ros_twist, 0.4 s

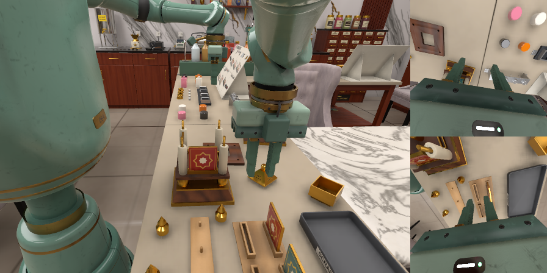R 451 -106 155, -1 1 -100, 100 0 -1, 24. L 419 418 201, 0 0 -100, 7 100 0, 59. Base. Camera 325 -437 386, 7 89 -44, 100 -7 2

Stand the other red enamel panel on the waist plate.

right_twist: {linear: {x: 0.073, y: -0.073, z: -0.115}, angular: {x: 0.00, y: 0.00, z: 0.00}}
right_gripper: {position: 0.024}
left_twist: {linear: {x: 0.000, y: 0.000, z: 0.000}, angular: {x: 0.00, y: 0.00, z: 0.00}}
left_gripper: {position: 0.059}
cmd_vel: {linear: {x: 0.000, y: 0.000}, angular: {z: 0.000}}
